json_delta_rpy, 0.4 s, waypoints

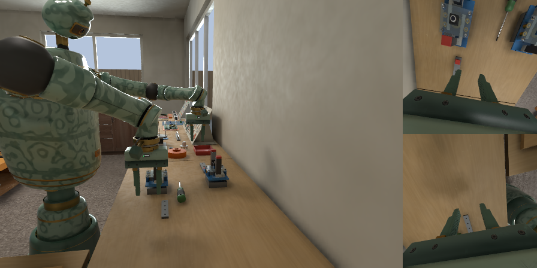R 377 -308 927, 0 0 -100, -100 -4 0, 45. L 559 189 963, -1 0 -100, -100 -4 1, 40. Base. Camera 455 -958 1216, 11 97 -20, 99 -11 1

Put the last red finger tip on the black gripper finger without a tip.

{"right": {"position": {"x": -0.1, "y": -0.1, "z": -0.1}}, "left": {"position": {"x": 44.1, "y": 25.5, "z": -127.9}, "rotation": {"roll": 0.3, "pitch": -0.6, "yaw": -1.0}}, "base": {"forward": 0.1, "left": 0.0, "turn_left": 0.0}}
